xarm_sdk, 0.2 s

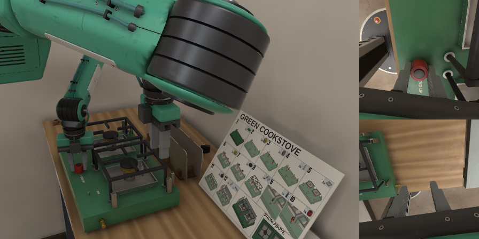R 331 -283 322, 0 0 -100, -1 -100 0, 40. L 217 98 83, 1 0 -100, 96 -28 1, 29. Base. Camera 32 -901 717, 45 79 -42, 87 -48 3
right.set_servo_cartesian([331.5, -283.4, 321.5, -180.0, -0.1, -0.4])
right.set_gripper_position(308)
left.set_servo_cartesian([217.2, 98.3, 82.8, 179.5, -0.4, 74.0])
left.set_gripper_position(223)
base.move(0.0, 0.0, 0.0)

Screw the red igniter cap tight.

right.set_servo_cartesian([331.6, -283.5, 321.4, -180.0, -0.1, -0.4])
left.set_servo_cartesian([217.3, 98.5, 82.3, 179.6, -0.5, 74.0])
left.set_gripper_position(347)
base.move(0.2, 0.1, 0.0)
